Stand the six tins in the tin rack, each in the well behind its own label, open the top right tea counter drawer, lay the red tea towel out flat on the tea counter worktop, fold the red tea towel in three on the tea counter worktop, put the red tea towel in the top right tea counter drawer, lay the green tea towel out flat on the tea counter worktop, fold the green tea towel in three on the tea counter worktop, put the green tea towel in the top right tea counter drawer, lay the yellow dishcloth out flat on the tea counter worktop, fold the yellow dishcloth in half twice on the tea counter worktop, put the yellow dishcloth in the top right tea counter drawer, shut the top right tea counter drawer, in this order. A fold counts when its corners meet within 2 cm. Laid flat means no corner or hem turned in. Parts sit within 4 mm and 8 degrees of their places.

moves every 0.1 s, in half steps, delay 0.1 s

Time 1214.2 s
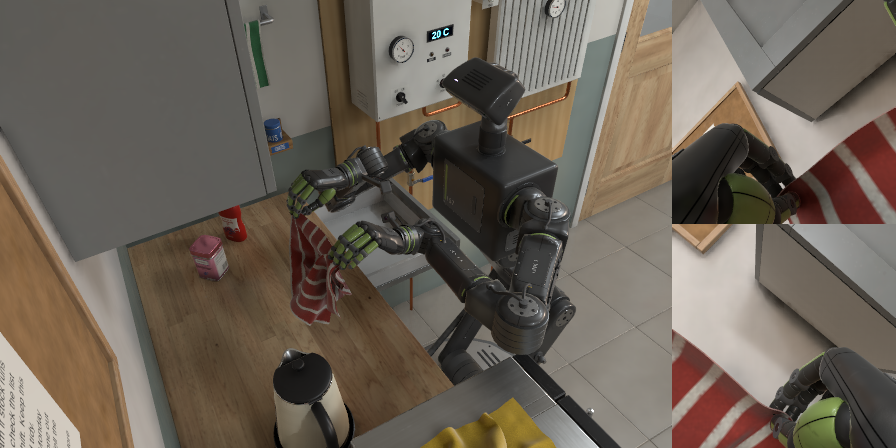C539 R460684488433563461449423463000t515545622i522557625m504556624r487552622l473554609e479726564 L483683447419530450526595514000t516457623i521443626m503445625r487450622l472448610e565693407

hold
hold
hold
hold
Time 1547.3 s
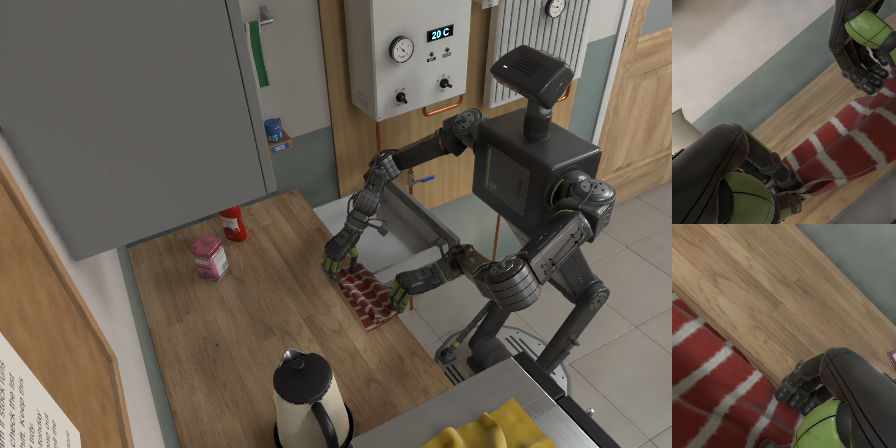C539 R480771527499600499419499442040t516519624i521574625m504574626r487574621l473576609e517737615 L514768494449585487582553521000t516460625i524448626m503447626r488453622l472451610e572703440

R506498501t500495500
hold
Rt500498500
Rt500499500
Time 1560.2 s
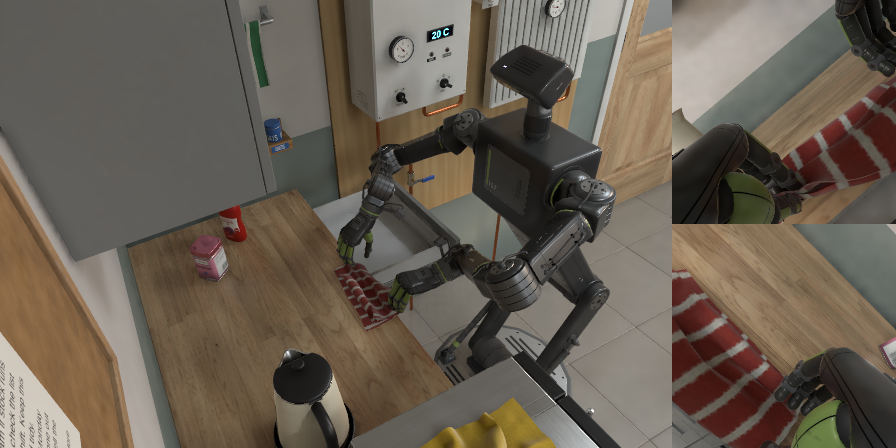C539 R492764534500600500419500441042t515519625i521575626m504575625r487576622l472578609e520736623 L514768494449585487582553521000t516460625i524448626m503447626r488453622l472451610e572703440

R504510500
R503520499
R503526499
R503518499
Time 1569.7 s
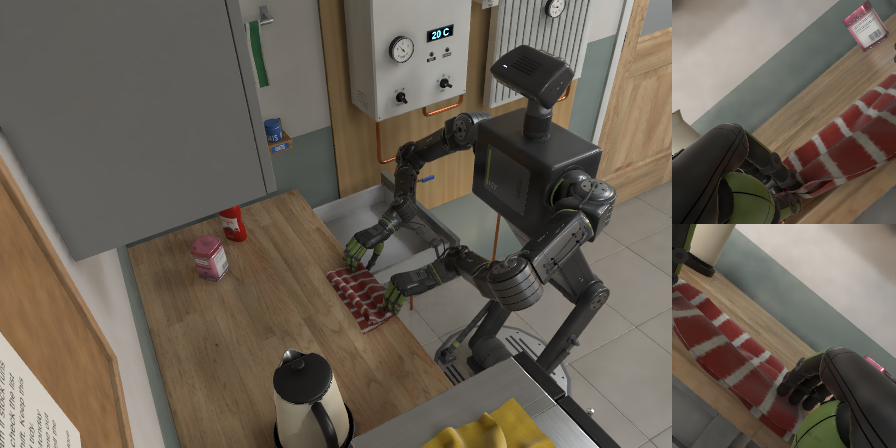C539 R493774536458585467434447447050t515514624i521579625m504579626r487580622l473582609e541746641 L511767492449585487582553521000t516460625i524448626m503447626r488453622l472451610e573701440

R515496507
R514500504
R512504503
hold
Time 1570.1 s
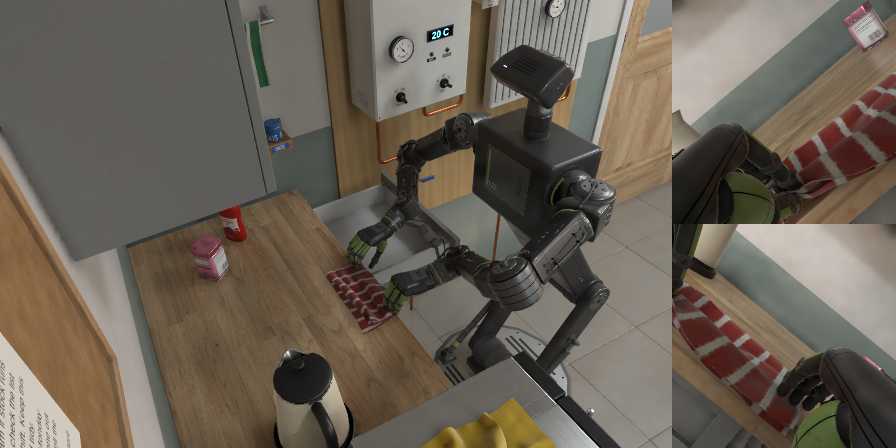C539 R496774537458585467434447447050t515514624i521579625m504579626r487580622l473582609e543746642 L511767492449585487582553521000t516460625i524448626m503447626r488453622l472451610e573702440

hold
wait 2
R503500499
R503502499
R503502499
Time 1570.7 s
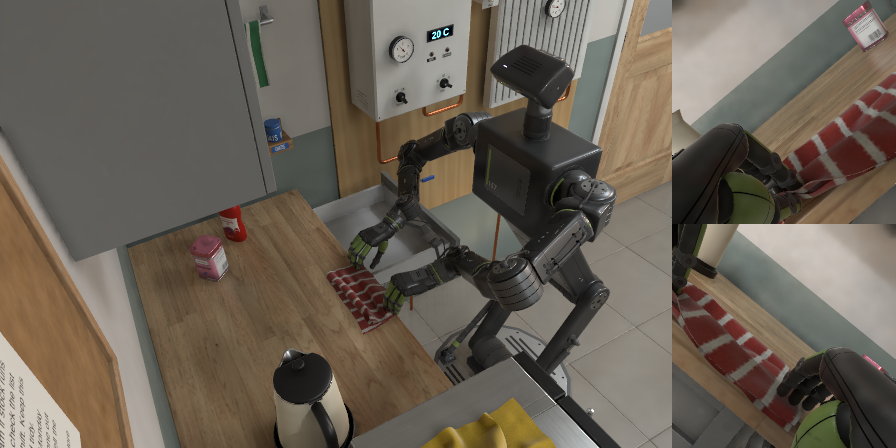C539 R496775537458585467434447447050t515514624i521579625m504579626r487580622l473582609e543746642 L511767492449585487582553521000t516460625i524448626m503447626r488453622l472451610e573702440

hold
R503502499
Rm500500499
R503502499
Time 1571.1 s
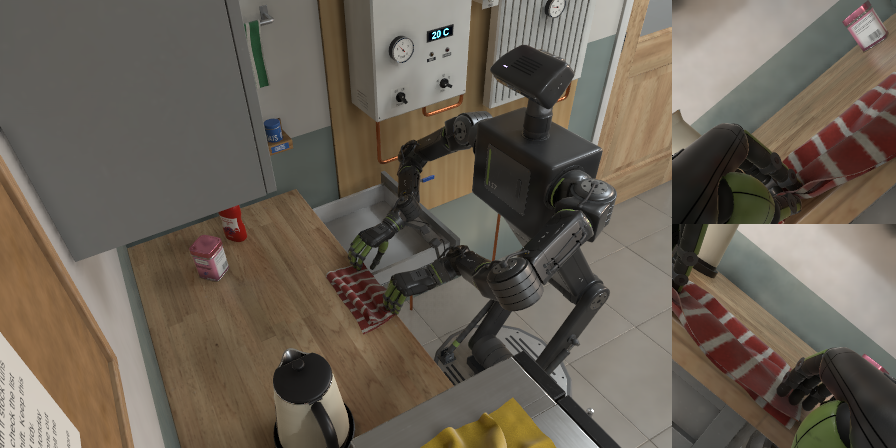C539 R496775537458584467434446447050t515514624i521579625m504580626r487580622l473582609e544746642 L511767492449585487582553521000t516460625i524448626m503447626r488453622l472451610e573702440

R503498499m501500500
Rm501499500
hold
hold
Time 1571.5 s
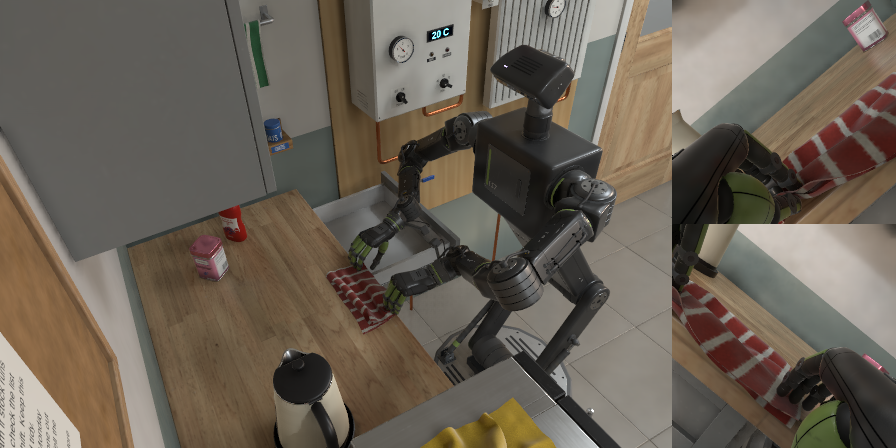C539 R496775537458585467434447447051t515514624i521579625m504580625r487580622l473582609e544746642 L511767492449585487582553521000t516460625i524448626m503447626r488453622l472451610e573702440

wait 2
R499500497497500505500m500498500
R498502499495500508500
R498502499494500510500
R498500499494500510500t500504500i500496500m499496500r500496500l500496500
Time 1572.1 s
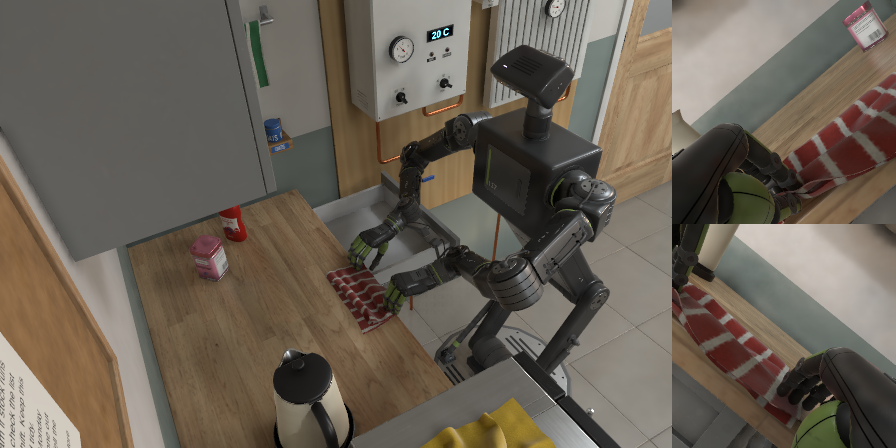C539 R495776537454581464437442449050t515514624i521579625m504579625r487580622l473582609e546748642 L511767492449585487582553521000t516460625i524448626m503447626r488453622l472451610e573702440

R498500496494502506500t501507499m500499500r500494500l500494500
R496496495t500504500i500496500m500496500r500496500l500497500
R496494495t500504500i500495500m500495500r500495500l500496500
R496492495t500503500r500496500
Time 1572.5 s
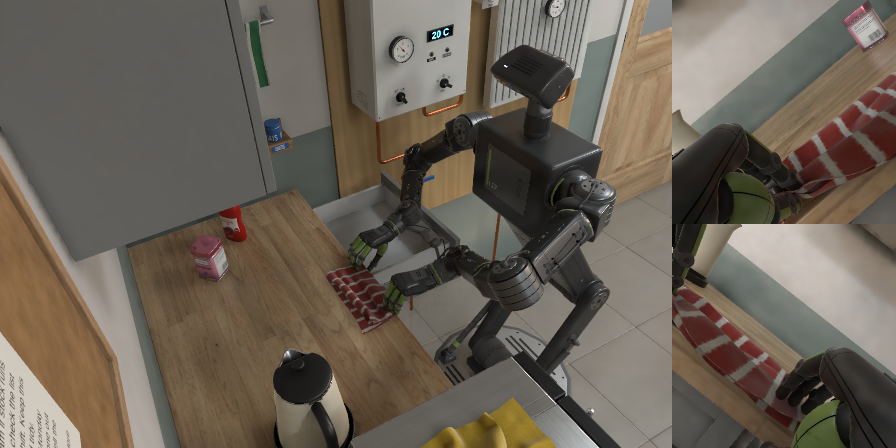C539 R494775536452579462438439451040t515520624i521574625m504574625r487575622l473577609e547750641 L511767492449585487582553521000t516460625i524448626m503447626r488453622l472451610e573702440

R498492496i500498500m499500500r500495500l499495500
Rt501512498i500494499m500497500r500495500l499495500
Rt500504500i500497500m500499500r500496500l500495500
R503498499t501512497i500493498m500495499r500497500
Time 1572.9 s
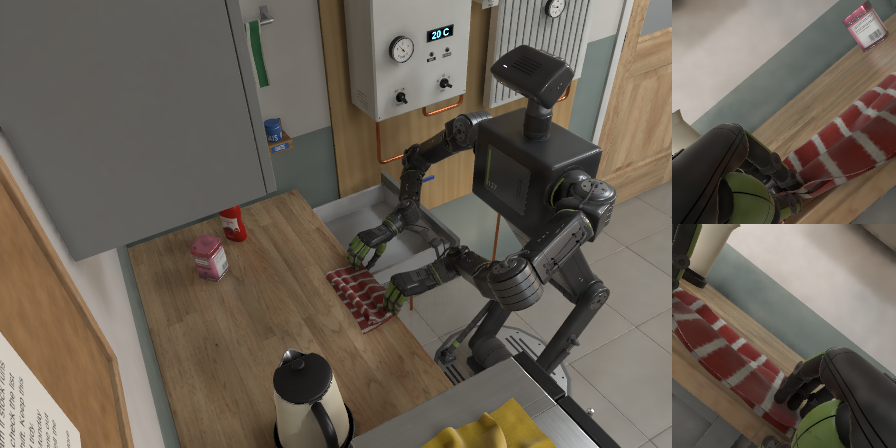C539 R493775536452579462438439451027t516528623i521568625m504571625r487568622l472570609e547750641 L511767492449585487582553521000t516460625i524448626m503447626r488453622l472451610e573702440

Rt499494501i500502500m500499500r500503500l500503500
Rr500504500
Ri500505501m500501501
Ri500502501m500501501
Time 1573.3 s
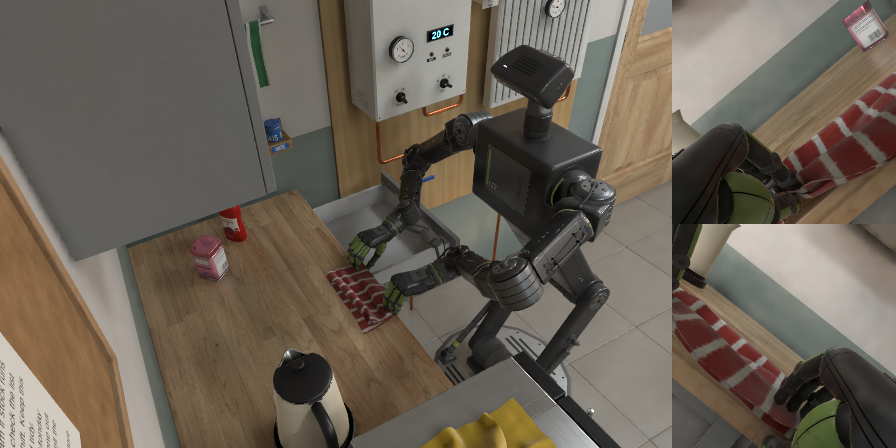C539 R494775536452579462438439451032t515523624i521570625m504571625r487571622l472573609e547750641 L511767492449585487582553521000t516460625i524448626m503447626r488453622l472451610e573702440

R503498499499500502500m500501500r500501500l500501500
R503502499494498510500m500501500
R502504501486498519500
R504506500483500523500m501500500
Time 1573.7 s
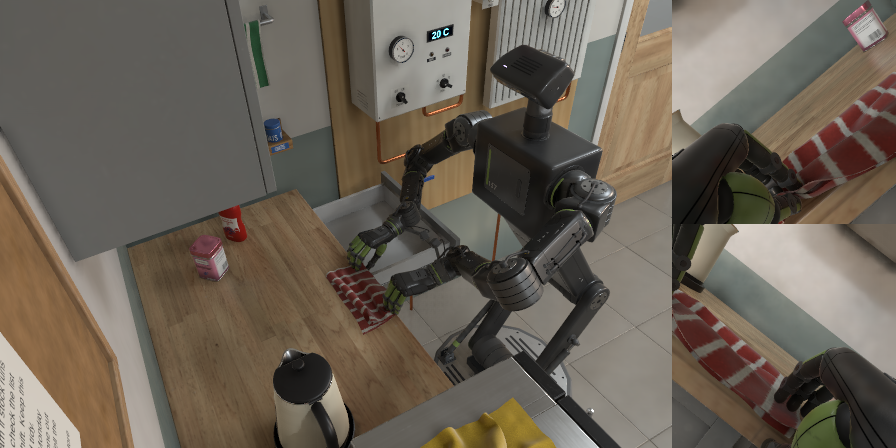C539 R493775535447573458443432454034t515522624i521571626m504572625r487572622l472574609e551752641 L511767492449585487582553521000t516460625i524448626m503447626r488453622l472451610e573702440

R504506500485500521500t500505500i500494500m500495500r500495500l500496500
R501500498l500495500
R498492496500500500500t500505500i500494500m500495500r500495500l500495500
R495484492510500487500t500504500i500493499m500494499r500495500l500495500
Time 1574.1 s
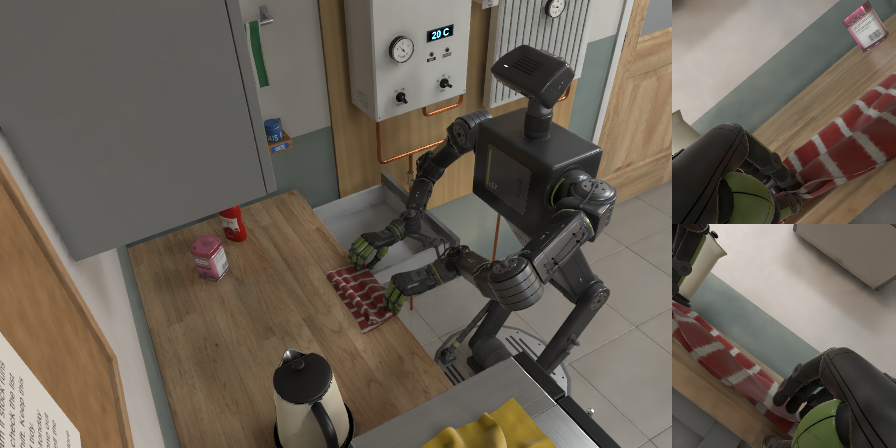C539 R493775535441566453449425459025t515527624i521566626m504567625r487567622l472569609e558757640 L511767492449585487582553521000t516460625i524448626m503447626r488453622l472451610e573702440

R495482492517500477500t500508500i500493500m500495500r500495500l500494500
R499482494519500477500t500504500i500494500m500495500r500495500l500494500
R500484496518500478500t500504500i500494500m500495500r500495500l500494500
R502484497516500482500t500504500i500493499m500495500r500495500l500494500
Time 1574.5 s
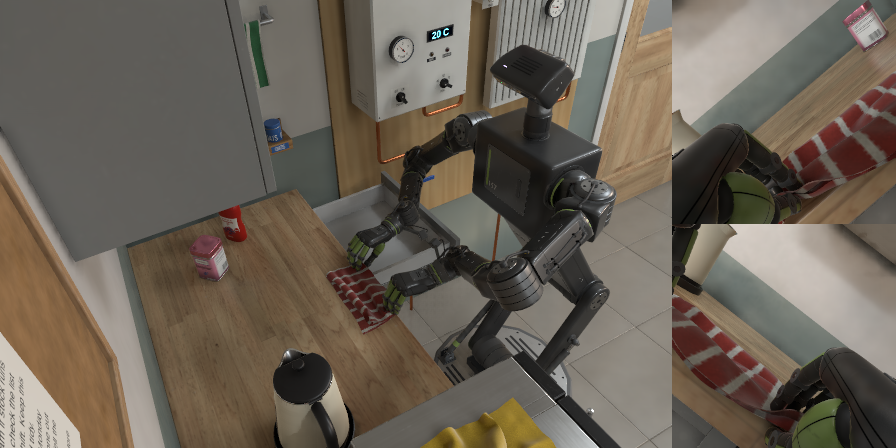C539 R492772534452580463438440450012t515533624i521558626m504561625r487561622l472562609e545749640 L511767492449585487582553521000t516460625i524448626m503447626r488453622l472451610e573702440

R503486499511498486500t500504500i500494500m500495500r500494500l500494500
Rt500505500i500494500m500495500r500494500l500494500
R503496499502500497500t500505500i500494499m500495500r500494500l500494500
Rt500506500i500493498m500494500r500494500l500494500
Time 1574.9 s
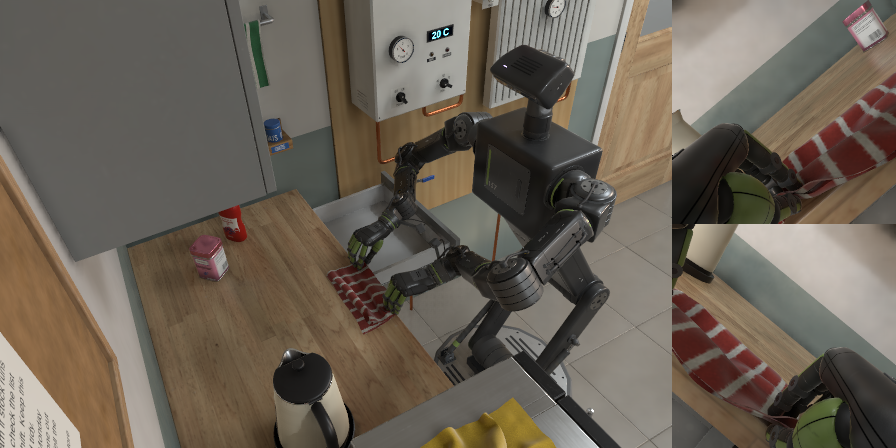C539 R492771534458585467434447447004t515535625i521553626m504556626r487553622l472554610e540746639 L511767492449585487582553521000t516460625i524448626m503447626r488453622l472451610e573702440

Rt500508499m500494499r500494500l500495500
Rt500504499i499497499m500493499
Rt500510497i499495498m500496498
Rt502522493i498489496m501493497
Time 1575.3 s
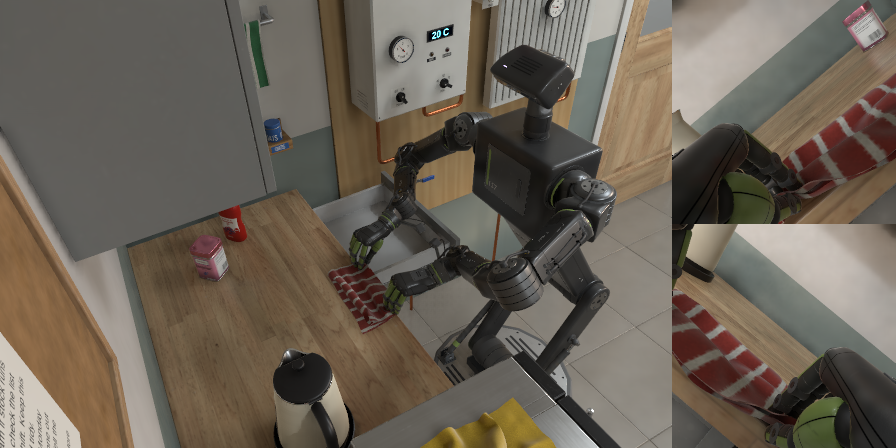C539 R493771534459585467434447447002t515536626i521552626m503553627r487547622l472549610e540746639 L511767492449585487582553521000t516460625i524448626m503447626r488453622l472451610e573702440

Rt503532487i498484493m501491495
Rt504535484i498481492m501489494
hold
hold
Rt504533485
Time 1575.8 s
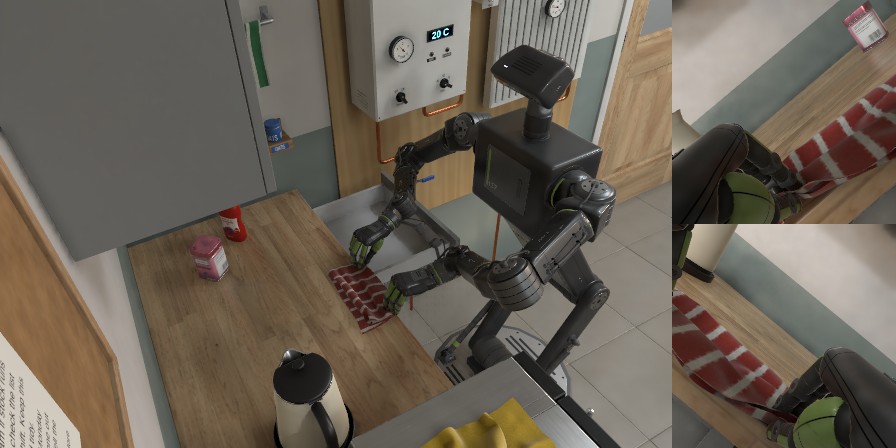C539 R492771534458585467434447447000t515538625i522552626m503554627r487547622l472549610e540746639 L511767492449585487582553521000t516460625i524448626m503447626r488453622l472451610e573702440

hold
hold
R497490498503506499500 L497488498499502506500
R492478495505512496500e480502478 L490478496496502510500
R490472494503514495500e476502474 L487472494495502511500t503468485
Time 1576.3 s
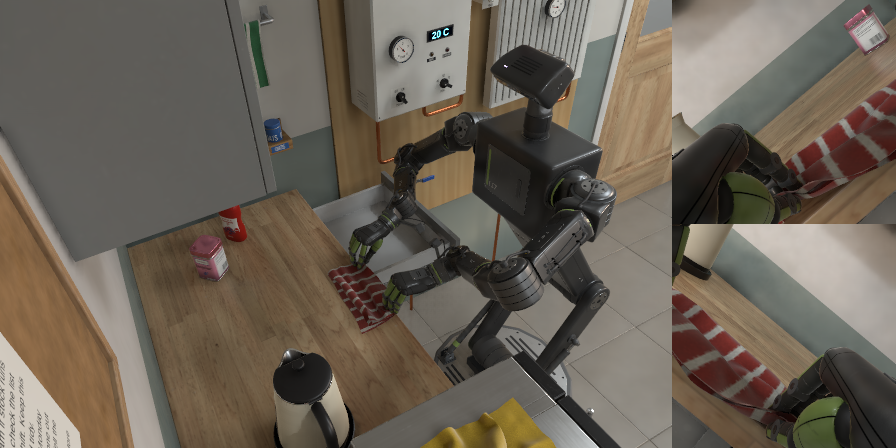C539 R491769534458586470431449449000t515539625i522552626m503554627r487547622l472549610e538747637 L509765492446583486581556520000t516460625i524448626m503447626r488453622l472451610e573701439

R489472495503514495500 L484474495495504511500
R490472496505514496500 L486476496495504511500
R490472496505514496500 L486476496495504511500i495517492
R492474497505514496500 L483476497497504512500e506504494
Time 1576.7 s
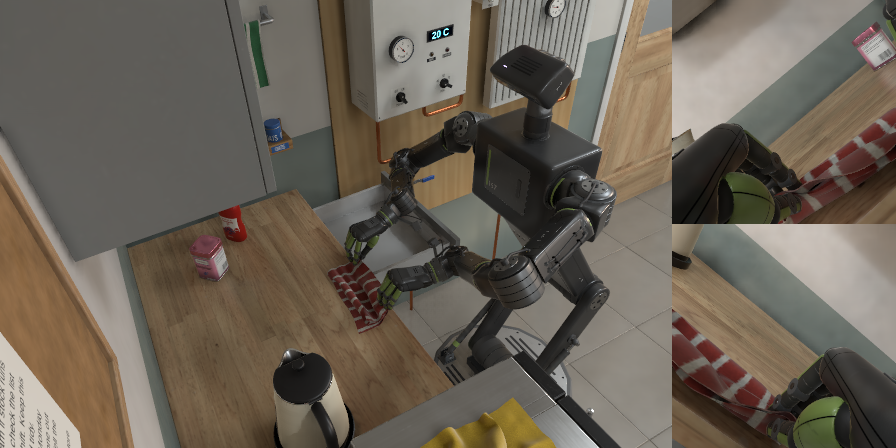C539 R489764533459588477424453455000t515540625i522553626m503552626r487547622l472549610e534748631 L506760491439578485576563515000t516460625i525448626m503447626r488453622l472451610e573699439

R491474499505514496500 L483478497497504512500e510514492
R492476497503514495500 L482480496497504508500e509510494
R491478499502516497500 L482480496498504503500i493515493e507496493
R493478500502516501500 L480480497498506503500e502486497
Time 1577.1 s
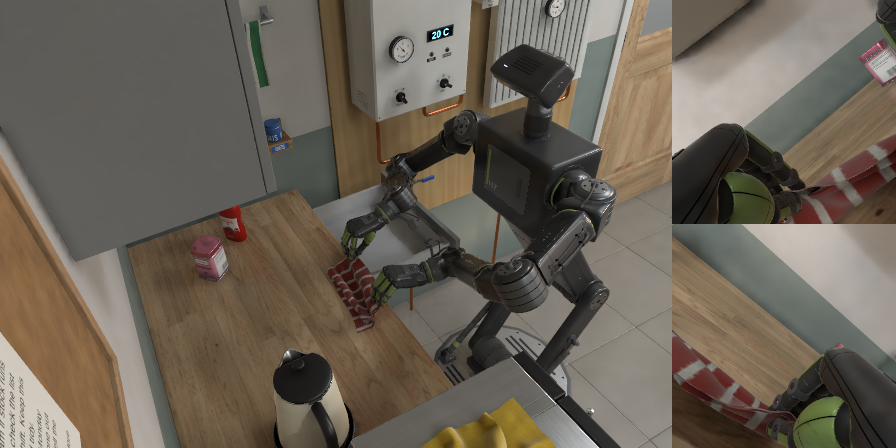C539 R486759533459590484418456463000t515540625i522553626m503552626r487547622l472549610e531749624 L501756490434574485573567512000t516459625i526449626m503447626r488453622l472451610e575700437

R492478502502516501500 L478480498498506503500e498482499
R493478503502516501500e486504470 L477480500501506503500
R493478503502516501500e489498472 L477480502501506503500
R492478502502514501500 L476480501499506502500
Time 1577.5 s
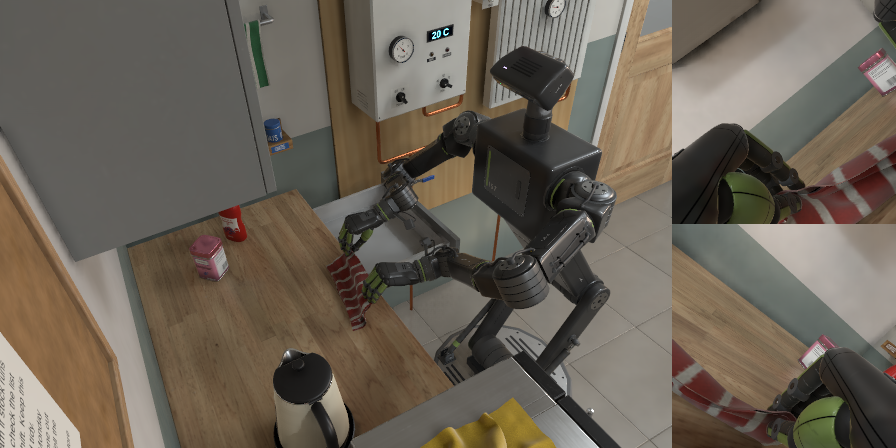C539 R484755534457590489415456472000t515540625i522553626m503552626r487547622l472549610e528750618 L495752490432572488572569508000t516459625i526449626m503447626r488453622l472451610e575696438

R492482502501514498500 L476486501499508502500
R492480505500516500500 L474482500500508504500
R492480505502516501500 L473482502500506504500
R491482506502516501500 L472482504499506502500
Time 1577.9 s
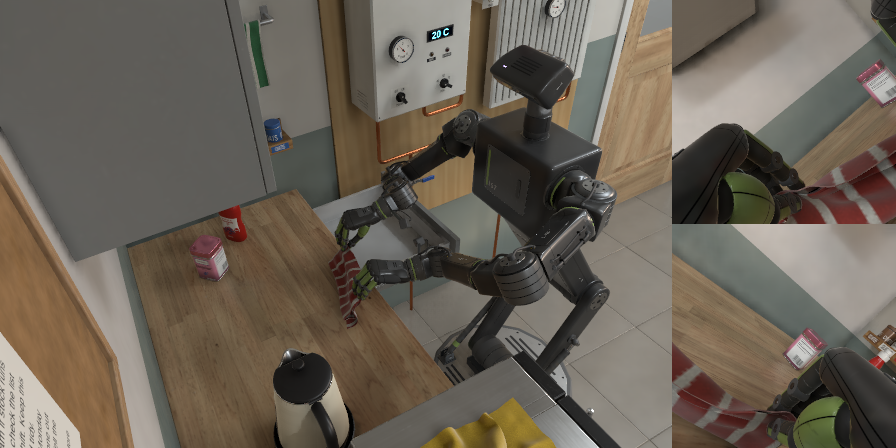C539 R482751535456590495412456482000t515540625i522553626m503552626r487547622l472549610e526750612 L489749491430571491571570504000t516459625i526449626m503447626r488453622l472451610e574695438

R491482506502516501500 L471484505499506502500
R493482507502516501500 L469484504498506503500
R495482508502516501500 L469486504498506503500e492492509
R492484509502516501500e489494479 L469486504499506502500e488492511
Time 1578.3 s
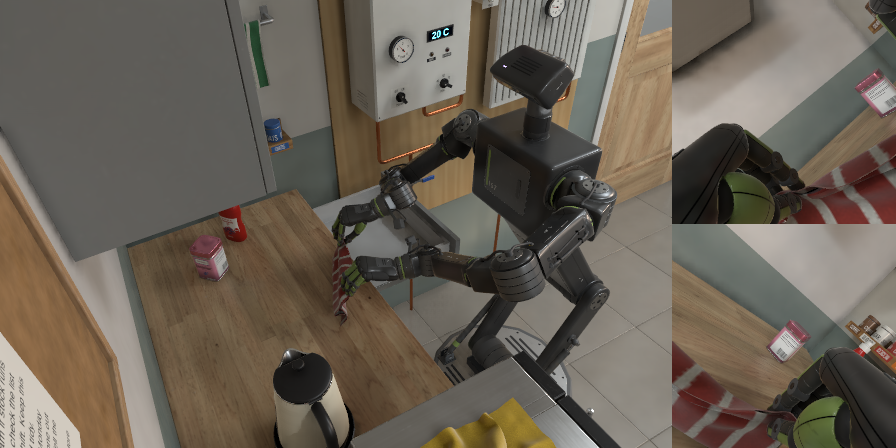C539 R479748537455590501411456492000t515540625i522553626m503552626r487547622l472549610e524750606 L482746492429570493570571500000t516459625i526449626m503447626r488453622l472451610e573693440

R495486508501514498500 L471488505501506503500e488494511
R497486505500508500500e496490491 L482488503501504503500e493498507
hold
hold
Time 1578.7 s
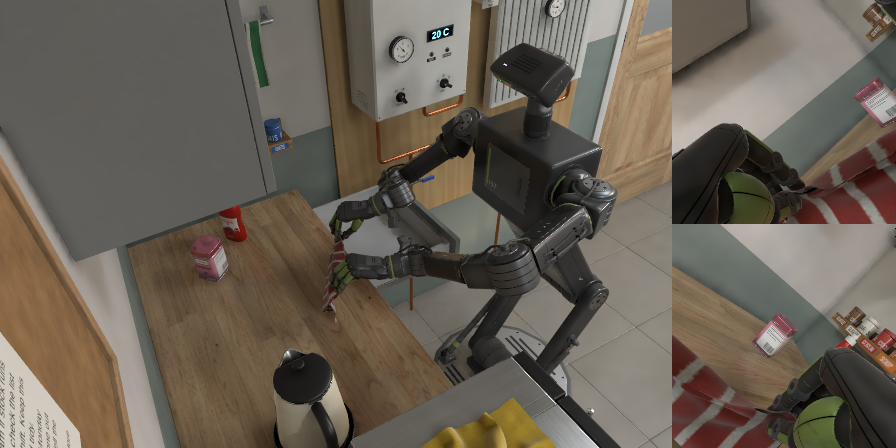C539 R478747538456590505410456498000t515540625i522553626m503551626r487547622l472549610e523749604 L477745493428570495570572498000t516459625i526449626m503447626r488453622l472451610e571693441

hold
hold
hold
hold
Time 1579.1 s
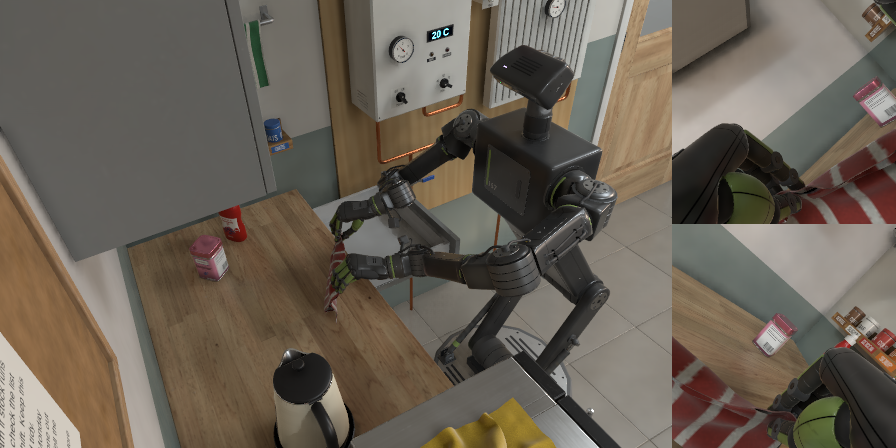C539 R478746538456590504410456498000t515540625i522553626m503551626r487547622l472549610e523749604 L477745492428569495570572498000t516459625i526449626m503447626r488453622l472451610e571693441

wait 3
B500500498
B502501492
B504502483
B505503474
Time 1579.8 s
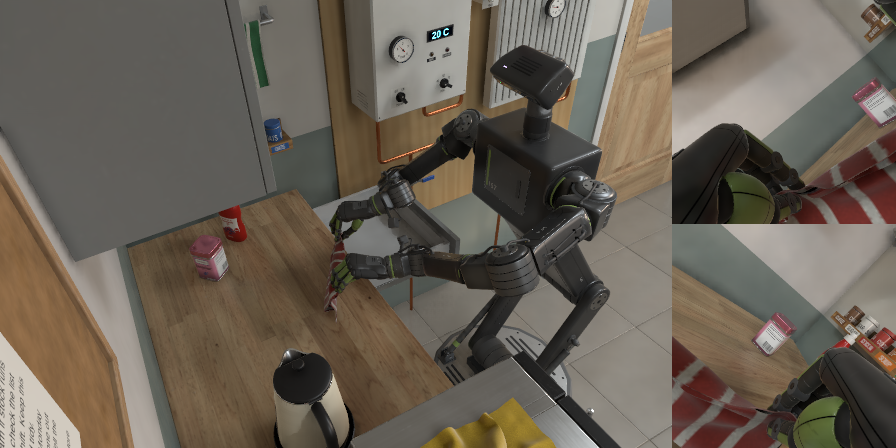C539 R478746540456590505410456499000t515540625i522553626m503551626r487547622l472549610e524749606 L477744494428569496569572497000t516459625i526449626m503447626r488453622l472451610e568693441

B507504465
B509505456
B511506447
B513507440
